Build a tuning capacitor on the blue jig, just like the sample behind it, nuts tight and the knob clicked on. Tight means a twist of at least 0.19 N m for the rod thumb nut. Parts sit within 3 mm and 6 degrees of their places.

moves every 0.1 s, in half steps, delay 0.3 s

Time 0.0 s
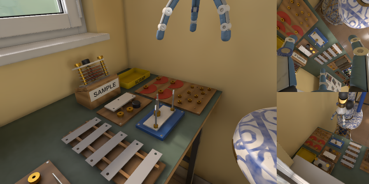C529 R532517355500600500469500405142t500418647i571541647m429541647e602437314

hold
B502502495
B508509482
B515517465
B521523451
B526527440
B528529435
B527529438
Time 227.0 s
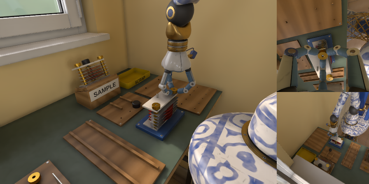C529 R527569371500600499514499401023t500480631i516509632m483510632e557442329

R500500500500604500500t500504498i492497495m506496496
R500500500500612500500t500504498i491497495m507495496
R500500500500616500500t500505497i490496494m508495495
R500500500500618500500t500506497m509495494
R500500500500616500500
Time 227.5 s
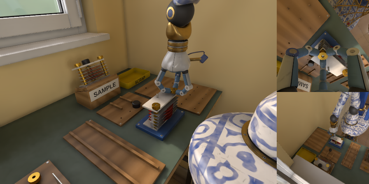C529 R528569371499600500433500426020t500482631i516508632m484510632e555442328

R500498500499616498500
R500498500500616500500
R500500500500616500500
R500498500500616500500
R500498500500618500500
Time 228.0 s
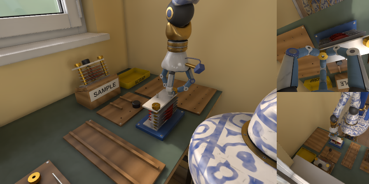C529 R528569370500600500401500516020t500482631i516508632m484510631e552442326

R500498500500618500500e481502488
R500498500500618500500
R500500500500616500500
R500500500501616502500
R500500500501616502500
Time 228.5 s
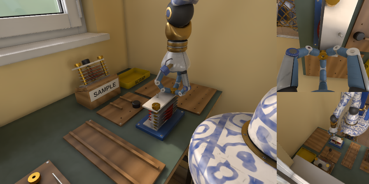C529 R528569370500600500482500598020t500482631i516509632m484510631e547443323

R500500500500616500500
R500498500500616500500
R502498499500616500500i489497494e472508479
R502498499500616500500
R500498500500616500500
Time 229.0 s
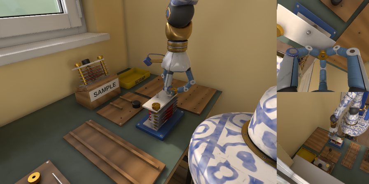C529 R527569370500600500573500568020t500482631i516509632m484510631e543444320

R502498499500616500500
R502498499500616500500
R502500499499616498500m508495495
R500500500500598500500t500503498i495498497m504497497
R499498498500566500500t500500499i500500501m501500500
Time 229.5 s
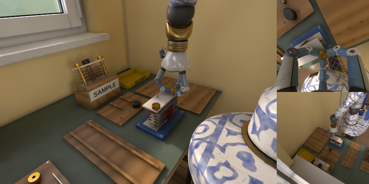C529 R527569370500600500589500455020t500482631i516509632m484509631e534447315

R499498498500536500500t500499500i501500500m500501500
R500500500t500498500i501501500m499501500
Rt500498500i501502499m498501499
R500500500t500497500i502502500m497501500
Rt500497500i503502500m496501500
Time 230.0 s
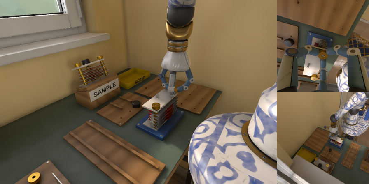C529 R527569371500600500562500421024t500480632i518509633m483511632e528450311

R500500500500484500500i503502500m497501500
R500500500500454500500t500498501
R500500500500426500500m499501501
R503500501500404500500
R503498501500394500500
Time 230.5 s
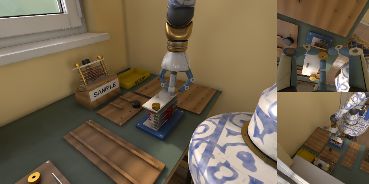C529 R527569370500600500579500438032t500476632i521512632m479512632e529449313

R501498502500390500500
R498498501500388500500
R498498501500390500500
R500498500500390500500
R500500500500388500500
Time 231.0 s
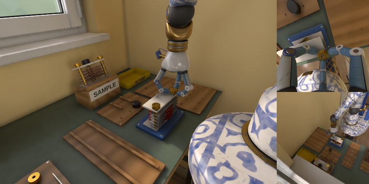C529 R527569370500600500597500526033t500475633i521512632m478513633e539445318

R500500500500388500500
R500500500500392500500
R500500500498390501500
R500500500498388501500
R501500502500390500500
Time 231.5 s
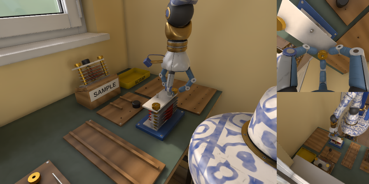C529 R528569370500600500526499597033t500475633i521512632m478513633e545443322

R500498500500390500500
R500498500500390500500
R502500499500388500500
R502500499500388500500
R500500500500388500500
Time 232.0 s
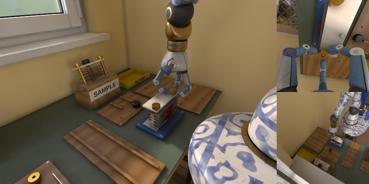C529 R528569370500600500429500570033t500475633i521512632m478513633e550442325

R500500500500390500500
R500500500500390500500
R500500500500388500500
R500498500500390500500e505500501
R500498500500404500500t500506500i496498500m504497500
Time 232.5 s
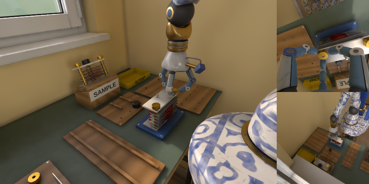C529 R528569371500600500404500472033t500475633i521512632m478513633e554442327

R500498500500434500500
R500498500500464500500i496498500m504497500
R500500500500486500500t500503500i496497500m505497500
Rt500498500i496497500
Rt500501498i497498498m504498497
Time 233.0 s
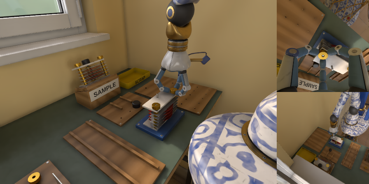C529 R528569371500600500448500415024t500481633i518511633m482510633e555442328

Rt500507495i490494492m511494492
R500500500500518500500t500513492i483490486m517490486
R500498500500546500500t500513492i481489485m519490485
R500498500500576500500
R500498500500600500500
R500498500500610500500i481490486
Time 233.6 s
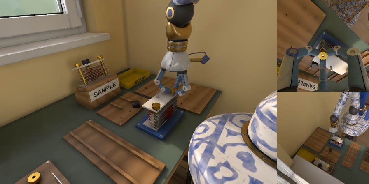C529 R528569371500600500441500419020t500482631i516509632m485509632e555442328

R500498500500614500500
R500498500500614500500
R500498500500614500500
R500498500500616500500
R500498500500614500500
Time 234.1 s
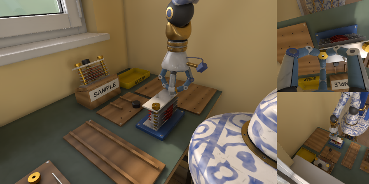C529 R528569371500600500401500514020t500482632i516509632m485509632e552442326

R500498500500614500500
R500498500501614502500
R500498500501612502500e484502484
R499498498500614500500
R499498498499614498500
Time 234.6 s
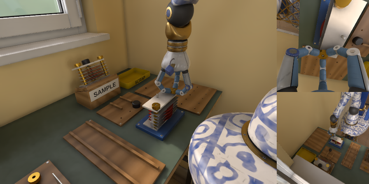C529 R528569370500600500457500590020t500482632i516509632m485509632e549443324

R500498500500614500500
R500498500502612499500
R500498500500614500500
R500496500500598500500
R501498502500564500500
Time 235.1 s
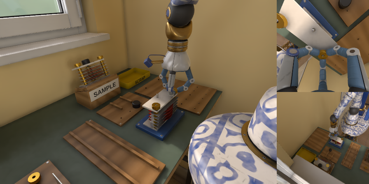C529 R528569370500600500567500574020t500482632i516509632m485509632e543444320

R501498502500542500500t500513491i480493485m516488486
R501498502500534500500
R501498502500534500500
R501498502500534500500
R501498502500532500500i479494485m516486486
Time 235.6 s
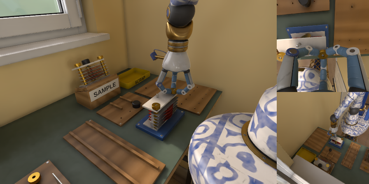C529 R527569370499600500597501525020t500482632i517507632m486511632e540445318

R501498502500530500500
R501498502499530498500
R501498502499528498500i478495485
R500498500500528500500
R500498500501528502500i478496485m515485485
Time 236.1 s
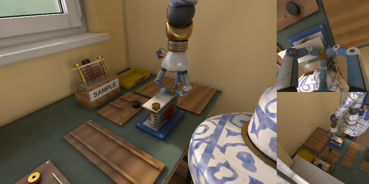C529 R527569370500600500600500495020t500482632i517507632m486511632e537446317

R500498500500526500500
R500498500500526500500
R502498499500526500500i477497485m515483485
R503498501500524500500
R500498500500524500500
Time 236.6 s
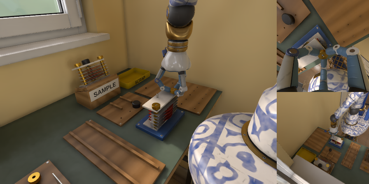C529 R527569370500600500596500470020t500482632i517507632m486512632e535446316

R500498500500524500500
R502498499500522500500i477498485m514482485
R502498499500520500500
R503498501500520500500
R503498501500520500500i476499485m513481485
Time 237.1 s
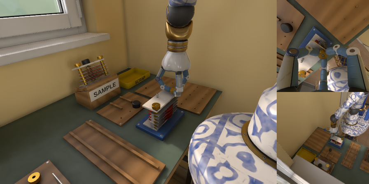C529 R527569370500600500587500451020t500482632i517507632m486512632e533447314

R503498501500518500500
R502498499500518500500
R502498499500514500500
hold
R502498499500504500500i476500485
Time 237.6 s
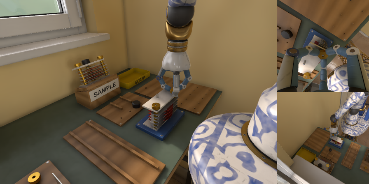C529 R527569370500600500578500437020t500482632i517507632m486511632e532448313

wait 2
Rt500509494i483499490m511489490
Rt500502498i496500498m503497498
Rt500499500i501500500m499500500
Rt500498500i501501500m499500500
Rt500498500i501502500m498500500
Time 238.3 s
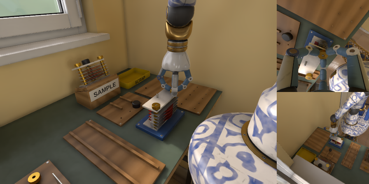C529 R527569370500600500575500434020t500482632i517507632m485510632e531448313

Rt500498500i502502500m498501500
Rt500494501i505504500m494503500
Rt500494500i504504500m494502500
Rt500497500i502503500m496501500
Ri500502500
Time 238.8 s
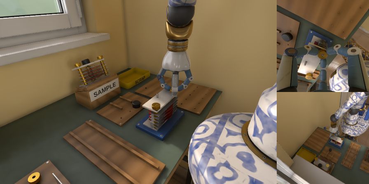C529 R527569370500600500575500433028t500477632i521509632m482512633e531448313

R501496502
R501482502
R498470501500492500500t500497500i503502500m497501500
R490462503500476500500t500494500i505503500m494503500
R481462506500454500500i505503500
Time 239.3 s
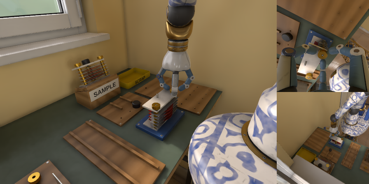C529 R527567370500600500575500433035t500474632i522512632m478513633e533447312

R472476511500428500500
R466492513500410500500
R464500514500400500500
R463500512500398500500
R461500513500398500500
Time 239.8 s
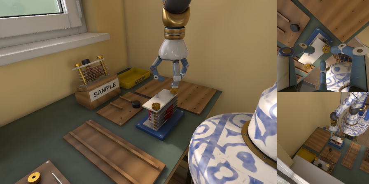C529 R522560372500600500598500480047t500468632i528516633m472516633e539444312

R461500513500398500500
R463498512500400500500
R463498512499400503500
R463500512499400503500e489508518
R464500514500398500500
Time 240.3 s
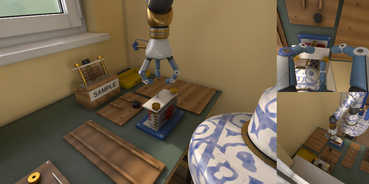C529 R512560375501600500571499570048t500468632i528516633m472516633e538446319

R464500514500400500500
R464502514501400502500
R461506513499398503500
R463520512500402500500
R468544509500414500500
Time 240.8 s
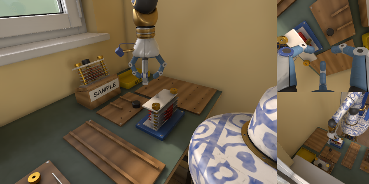C529 R503560379500600500493500600048t500468632i528516633m472516633e535448324

R475562505500432500500
R484566504501458502500
R492560502501480502500
R498544501
R501526502501498502500
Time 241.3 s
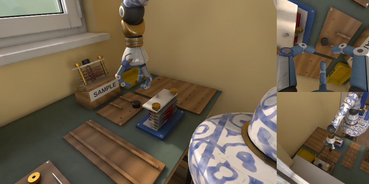C529 R495573382501600500423500564048t500468632i528516633m472516633e528455333

R501510502
hold
hold
R500512500
R500526500
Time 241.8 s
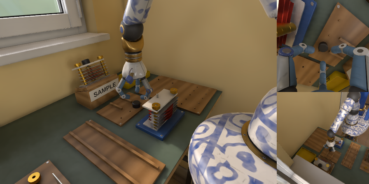C529 R494580382500600500421500561048t500468632i528516633m472516633e526458336

R499538503
R499540503
R501534502
R501522502
R500510500
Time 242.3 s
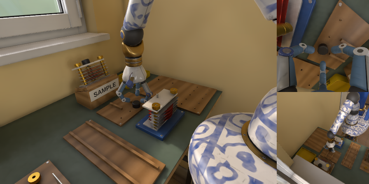C529 R494586383500600500421500561048t500468632i528516633m472516633e523462339

hold
hold
Rt500502500i498499500m502499500
Rt500508500i493496500m507496500
Rt500511500i490494500m510494500
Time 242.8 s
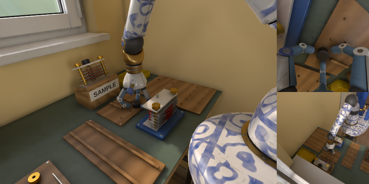C529 R494590383500600500421500561048t500468632i528516633m472516633e522463341

Rt500510500i490494500m511494500
Rt500504500i495498500m505497500
Rt500502498i496498497m504498497
Rt500505496i492495493m508495493
Rt500508495i488493491m511493491
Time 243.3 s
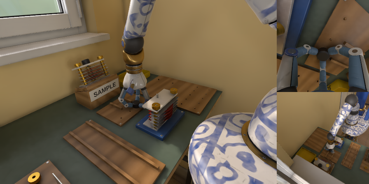C529 R494590383500600500421499561030t500477633i520511634m480512634e522463341

R500498500
R500486500i489494494
R500468500
R500440500t500508495i489494493m511495493
R499416498
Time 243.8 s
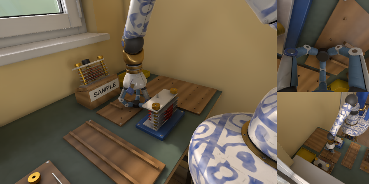C529 R494589383500600500421500561028t500478632i519511632m481510632e522463340

R503400494i489493493
R511400487
R530422472
R549446456
R561472442
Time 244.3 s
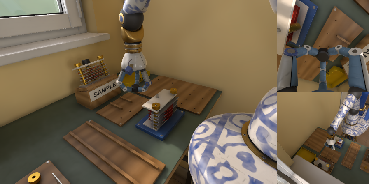C529 R495566381499600501421499561028t500478631i519511632m481511632e533451331

R569492435
R559508446
R542520460
R522524478
R509522492
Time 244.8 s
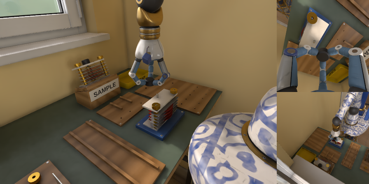C529 R510560367499600501421498561028t500478631i519511632m481511632e549442320

hold
hold
R500500500
hold
hold
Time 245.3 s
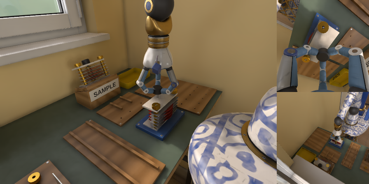C529 R513564364500600500421499561028t500478631i519511632m481511632e549442321

R500502500
R500506500
R500512500
R502516499
R500516500
R498518501
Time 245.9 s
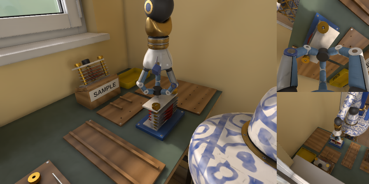C529 R513566364500600500421500561028t500478631i520511631m481511631e547442321

R500514500
R500510500
hold
hold
R500502500t500507498i491494495m509495496
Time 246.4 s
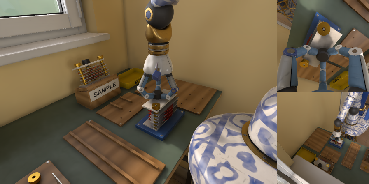C529 R514569364500600500421500561028t500478631i520511631m481511631e545443323

R500498500t500505499i494496497m506497498
R500496500t500503499i496497498m504498499
R498496501t500502500i497498499m503499499
R498494501t500501500i498498499m502499499
Ri499499499m501500499
R500496500t500501499m501500499
Ri499499499m501500499
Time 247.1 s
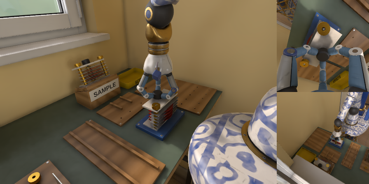C529 R513568364500600500421500561029t500477632i520511632m480511632e546443322

Rt500501499i499500499
Rm500500499
Rm500500499
Rt500501500i500499500m501500500
Rt500499500i501500500m500500501
Rm499501500
Rt500498500i502501500m498501500
Rt500497500i503502500m497501500
Rt500494500i505503500m495503500
Ri504503500
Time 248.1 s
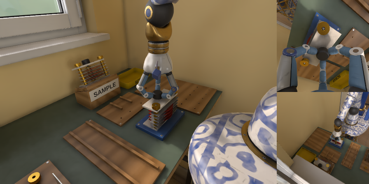C529 R513568364500600501421499561034t500474633i522511632m478513633e546443322

Rt500497500
hold
R500498500i500501500
R500486500
R500470500
R505448497
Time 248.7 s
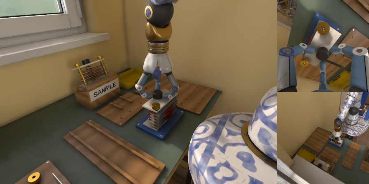C529 R513568364500600500421500561045t500469633i527515632m473515633e546443322

R512430493t500498502i503502503m497502503
R529424479t500494507i508505510m492505510
R546432464t500490512i508504511m493504511
R553448460i507504509m493504509
R546464464
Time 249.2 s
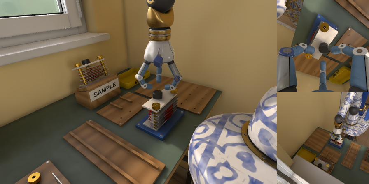C529 R516553361499600501421499561053t500466635i530517636m470518637e560439315

R532478475t500497502
R520488486t500499500
Rt500499500
R503498498
R500500500
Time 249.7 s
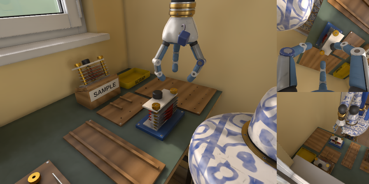C529 R527544353499600501421499561069t500457646i537521645m463522646e578438307

hold
hold
hold
hold
hold
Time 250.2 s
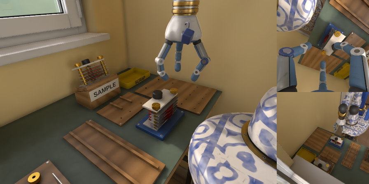C529 R527544353500600500421500561069t500457646i537521645m463522646e578438307

hold
hold
hold
hold
hold
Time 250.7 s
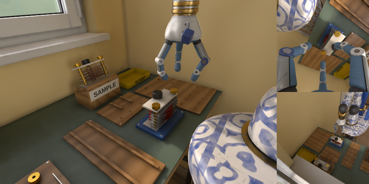C529 R527544353500600500421500561069t500457646i537521645m463522646e578438307

hold
hold
hold
hold
hold
